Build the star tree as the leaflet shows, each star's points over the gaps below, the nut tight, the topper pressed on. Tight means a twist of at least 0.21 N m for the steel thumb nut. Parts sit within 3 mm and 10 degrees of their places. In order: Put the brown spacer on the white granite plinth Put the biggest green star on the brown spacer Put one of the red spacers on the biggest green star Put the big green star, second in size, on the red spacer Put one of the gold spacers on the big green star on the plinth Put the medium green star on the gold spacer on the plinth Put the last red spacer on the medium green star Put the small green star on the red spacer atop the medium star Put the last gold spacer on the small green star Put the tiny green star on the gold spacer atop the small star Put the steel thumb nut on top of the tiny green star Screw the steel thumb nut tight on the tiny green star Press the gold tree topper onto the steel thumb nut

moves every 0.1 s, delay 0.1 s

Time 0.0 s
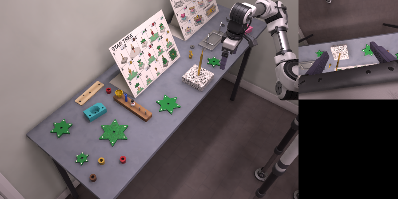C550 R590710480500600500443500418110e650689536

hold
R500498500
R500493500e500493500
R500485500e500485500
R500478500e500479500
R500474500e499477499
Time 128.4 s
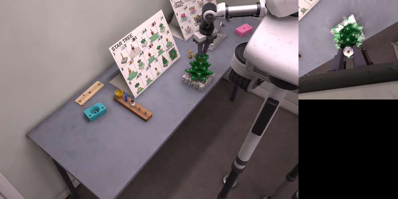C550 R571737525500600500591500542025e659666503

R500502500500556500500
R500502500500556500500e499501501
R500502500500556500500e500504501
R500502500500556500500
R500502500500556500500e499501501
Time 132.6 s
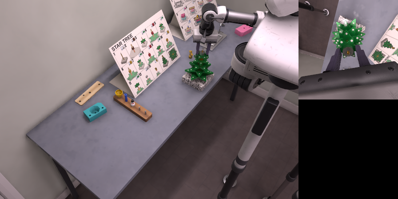C550 R571738524500600500401500489038e660692509

R500500500500446500500
R501500500500449500500
R500501500500455500482
R500500500500469500500
R500500500500483500500
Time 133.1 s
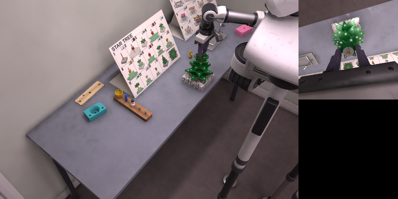C550 R572738524500600500446499416037e660692509

R500500500500493500500
hold
hold
R500500500500500500492
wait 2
R500500500500522500500
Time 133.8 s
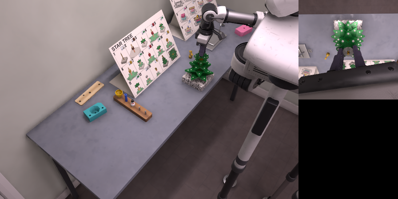C550 R572738524500600499455499411025e660693509

R500500500500544500500
R500500500500555500500
R500500500500555500500
R500500500500555500500
R500500500500555500500
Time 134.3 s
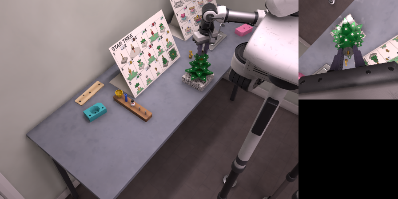C550 R571738524499600500402499479025e660688508

R500500500500556500500
R500500500500556500500
R500500500500555500500
R500500500500555500500
R500500500500555500500
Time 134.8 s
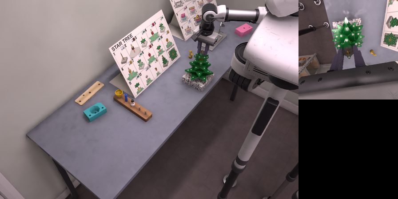C550 R571738524500600501423499563025e660682507

R500500500500555500500
R500500500500555500500
R500500500499555500500
R500500500500556500500
R500500500500556500500
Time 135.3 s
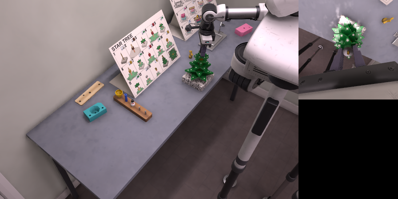C550 R571738524500600500510500599025e660675506

R500499500500555500500
R500499500500555500500
R500499500500555500500e499487496
R500499500500555500500e500500500
R500499500500555500500
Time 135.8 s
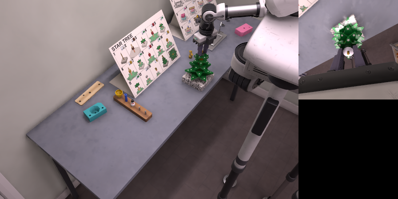C550 R571738525500600500589499546025e659666504

R500499500500555500500e499495499
R500499500500555500500e501503501
R500499500500556500500
R500499500500556500500e501502500
R500499500500555500500e501504501
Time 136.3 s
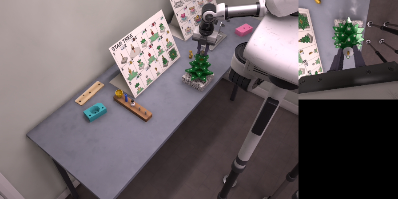C550 R572738524500600500587500450025e658666504

R500499500500555500500
R500499500500552500500
R500499500500533500500
R500499500500513500500
hold
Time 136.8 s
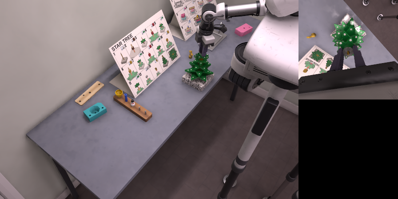C550 R572738524500600499526499404025e658663503

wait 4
R500498500
hold
hold
R500498500500500500514
R500498500500500500513
hold
hold
R500500500500488500500e502508502
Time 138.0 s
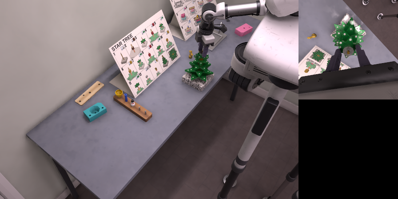C550 R572737524500600500526500403039e658663503

R500500500500467500500
R500500500500452500500
R500500500500446500500
R500500500500445500500
R500501500500445500500
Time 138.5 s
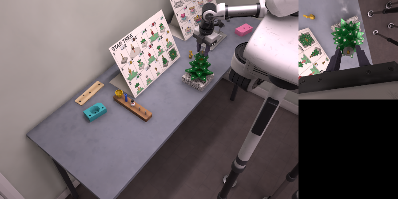C550 R572737524500600500575500434038e659669504

R500501500500446500500e503518504
R500500499500446500500
R500500500500445500500
R500500500500445500500
R500500500500446500500
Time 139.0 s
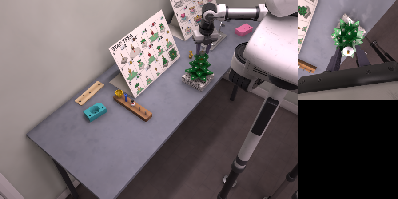C550 R572737525500600500597500526038e660677506

R500500500500446500500
R500500500500445500500
R500500500500445500500e500516503
R500500500500445500500
R500500500500445500500
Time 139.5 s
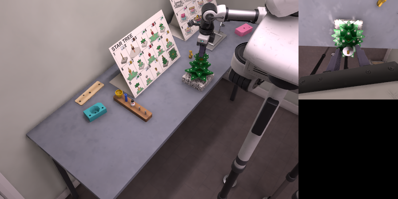C550 R571737524500600500523500597038e660686508

R500500500500446500500
R500500500500446500500
R500500500500445500500
R500500500500445500500
R500500500500445500500e499497500
